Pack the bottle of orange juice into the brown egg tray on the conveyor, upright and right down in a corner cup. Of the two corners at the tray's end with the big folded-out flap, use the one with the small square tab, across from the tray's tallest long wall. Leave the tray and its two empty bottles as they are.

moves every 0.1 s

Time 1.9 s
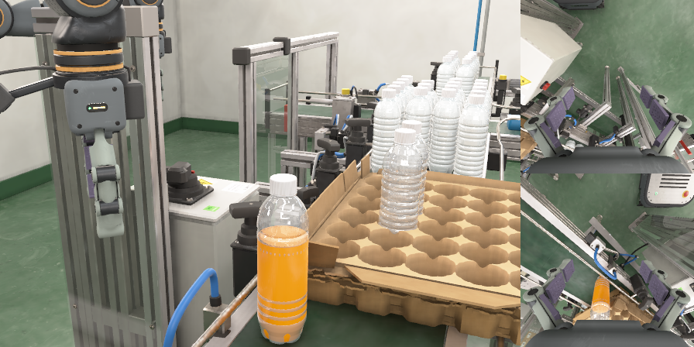C519 R462555380500600500464500593106e401451352 L441555563500600500464500593106e365508534

R498498500 L499499500
R499497500
R501496501500500499495
R505494501501500497500
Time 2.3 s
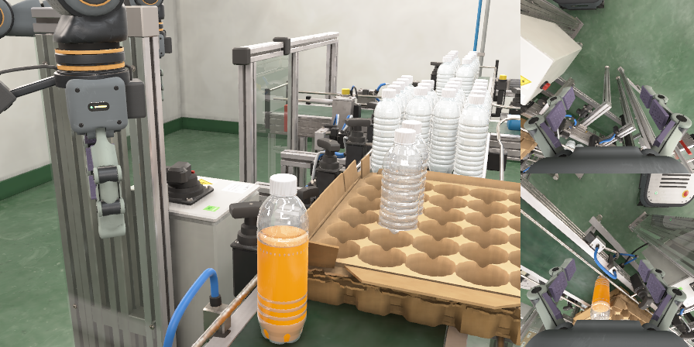C519 R463554381500600500464500593101e400452352 L441555563500600500464500593106e365508534

R510492503501500496493
R515490504502500495500
R520488506503500493492
R524486506503500492500 L498499501
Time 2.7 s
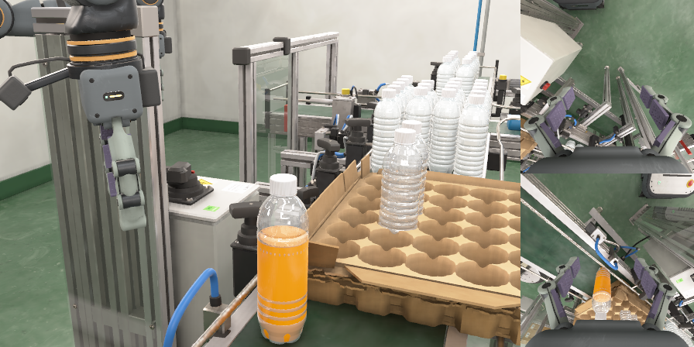C519 R468552382506600502464500593089e400453352 L441555563500600500464500593106e365508534

R527485507503500491491
R529485509504500490500
R531484508504500490491
R533484509504500489500
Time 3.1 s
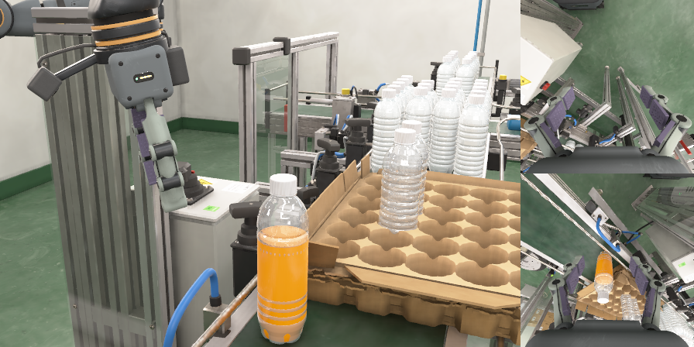C519 R479547384517598507464500593076e399459353 L441555563500600500464500593106e365508534

R534484509504500489491
R533484510504500489500
R532484510504500489493
R530485509503500490500
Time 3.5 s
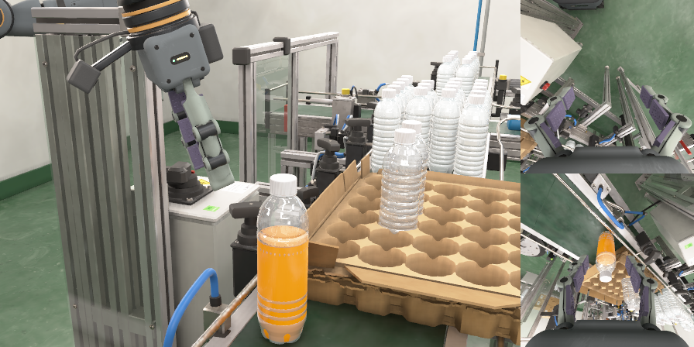C519 R490542387528595511464500593064e399467356 L441555563500600500464500593106e365508534

R528486507503500490495
R525487506503500491500
R522488505503500492500
R516490505502500494500
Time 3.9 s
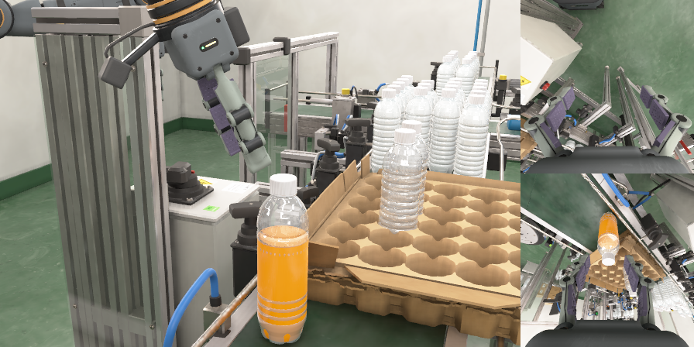C519 R499538389537592515464500593059e400473359 L441555563500600500464500593106e365508534

R511492503
R506495503501500497500
hold
hold
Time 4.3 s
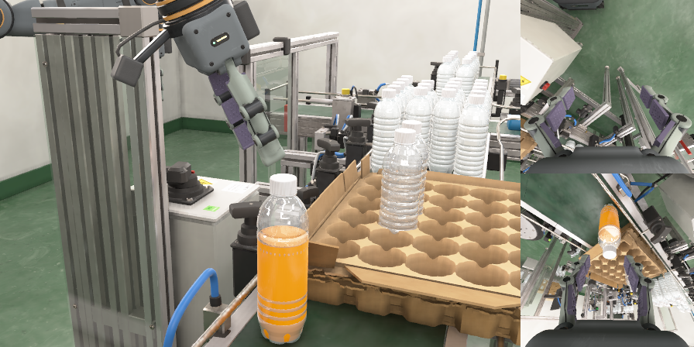C519 R502537390539591515464500593059e401475360 L441555563500600500464500593106e365508534

R498498500
hold
hold
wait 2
R497497501
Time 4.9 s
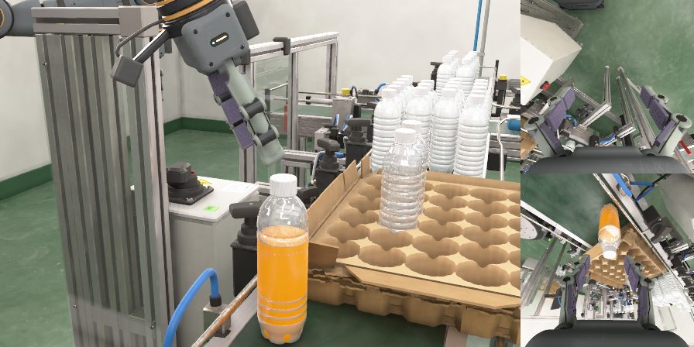C519 R502537390539591516464500593059e401475360 L441555563500600500464500593106e365508534

R496497501
hold
hold
hold
hold
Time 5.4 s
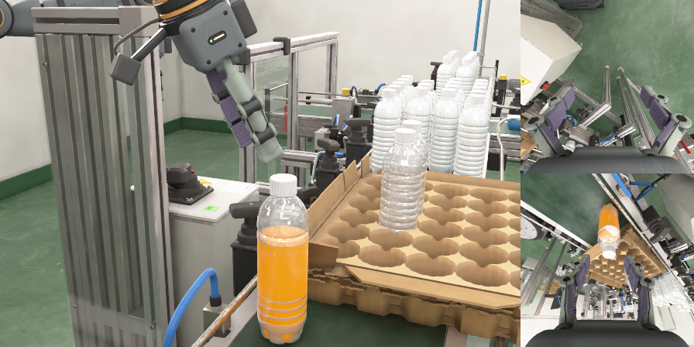C519 R501537390540591516464500593059e401474359 L441555563500600500464500593106e365508534

R499500501
R500501501500500500497
R501504502
R503506503499501500495
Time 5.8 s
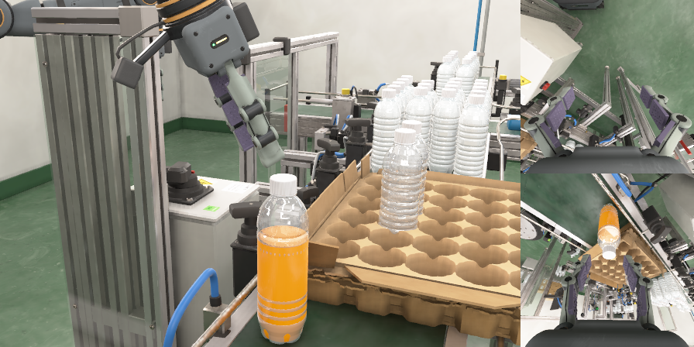C519 R502538390539591516464500593055e401475361 L441555563500600500464500593106e365508534

R504509503
R505511504
R506512504
R506514505500500499496
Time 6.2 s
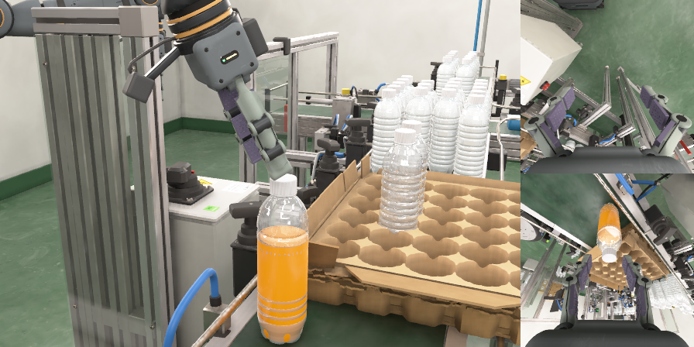C519 R504541391539591515464500593054e402482365 L441555563500600500464500593106e365508534

R506514505
R506514505
R506512505
R504510505
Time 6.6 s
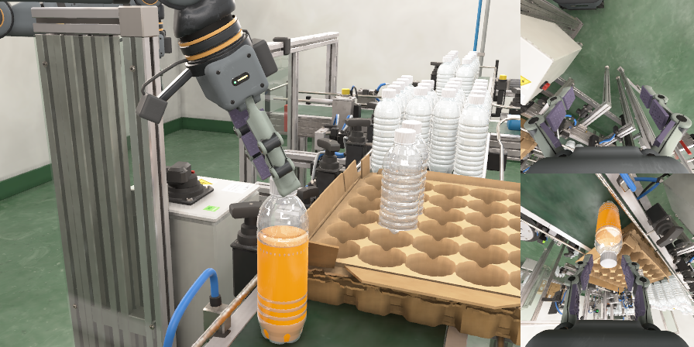C519 R507547392540591515464500593050e404487371 L441555563500600500464500593106e365508534

R503507504
R501504503500500500497
R500502501
hold
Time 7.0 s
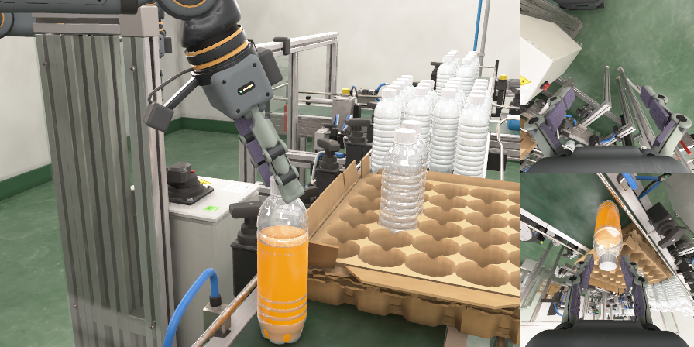C519 R508549393539591515464500593047e405489373 L441555563500600500464500593106e365508534

R498499501
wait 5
R499498500500500500460
R499498500500500500460
R498498500500500500460
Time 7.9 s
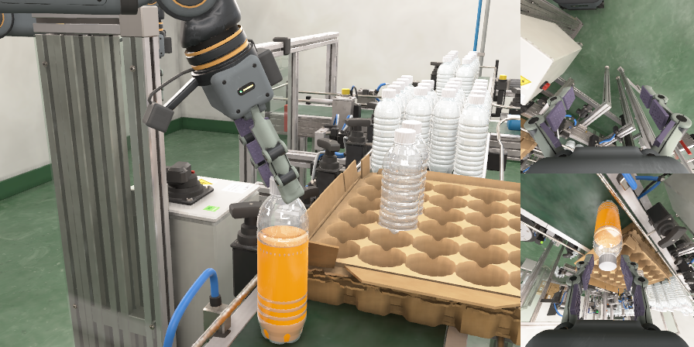C519 R508549393539591515464500593046e405490374 L441555563500600500464500593106e365508534

R498499501
R498499501500500500462
hold
hold
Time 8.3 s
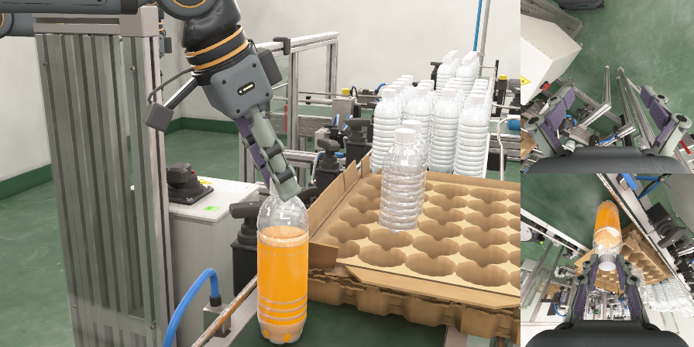C519 R508549393539591515464500593030e405490374 L441555563500600500464500593106e365508534

hold
hold
hold
hold
